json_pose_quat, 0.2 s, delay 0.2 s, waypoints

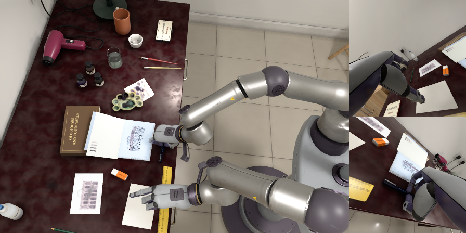R 660 25 -6, 1 -7 -100, 100 -10 2, 0, tips 17 40 114, 24 59 115, 5 32 79, -11 28 70. L 643 275 147, 44 15 -89, -84 -28 -47, 65, tips 27 3 138, 28 -115 137, 5 -41 108, -11 -33 94. Camera 587 462 1121, 5 -45 -89, -97 -23 7
{"right": {"position": [0.660, 0.025, -0.006], "rotation": [0.030, 0.740, 0.672, -0.019], "gripper": 0.000, "thumb": [0.017, 0.040, 0.114], "index": [0.024, 0.059, 0.115], "middle": [0.005, 0.032, 0.079], "ring": [-0.011, 0.028, 0.070]}, "left": {"position": [0.643, 0.275, 0.147], "rotation": [0.194, -0.788, 0.568, -0.140], "gripper": 0.065, "thumb": [0.027, 0.003, 0.138], "index": [0.028, -0.115, 0.137], "middle": [0.005, -0.041, 0.108], "ring": [-0.011, -0.033, 0.094]}}

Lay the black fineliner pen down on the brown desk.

{"right": {"position": [0.657, 0.024, -0.007], "rotation": [0.030, 0.742, 0.670, -0.018], "thumb": [0.019, 0.054, 0.103], "index": [0.023, 0.048, 0.108], "ring": [-0.011, 0.028, 0.071]}, "left": {"position": [0.642, 0.275, 0.148], "rotation": [0.194, -0.787, 0.569, -0.141], "gripper": 0.072, "thumb": [0.016, 0.012, 0.135], "middle": [0.005, -0.036, 0.099], "ring": [-0.011, -0.031, 0.088]}}
